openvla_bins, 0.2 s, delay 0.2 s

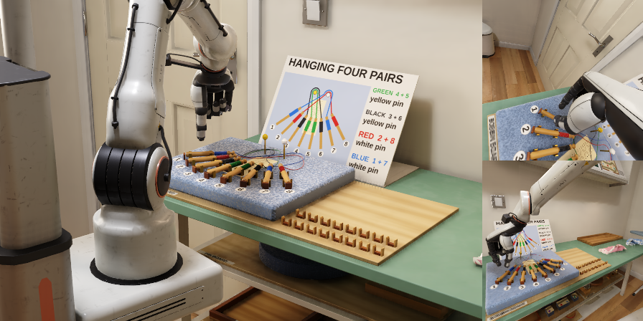R -104 -78 2011, -6 95 30, -5 -31 95, 7, tips 21 46 177, 22 87 178, 9 62 105, -14 57 94, -30 56 84. Camera 713, 0 -94 -33

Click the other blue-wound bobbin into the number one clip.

135 114 105 127 115 125 59 129 119 128 128 137 128 128 128 128 128 128 128 128 128 128
